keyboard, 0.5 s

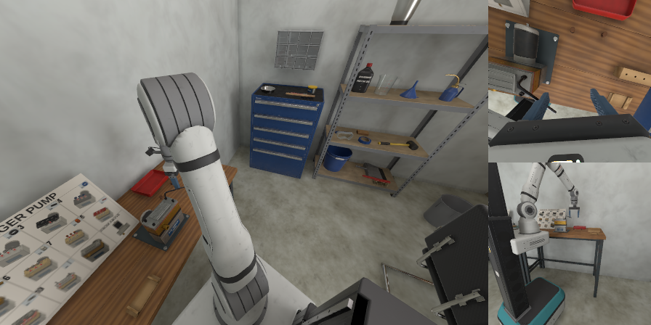R -285 525 508, -1 100 0, 0 0 100, 80. Base. Head -51 40. Camera 1496, 0 64 76, 100 0 0

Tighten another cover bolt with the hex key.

> a38 f3 s95 q23
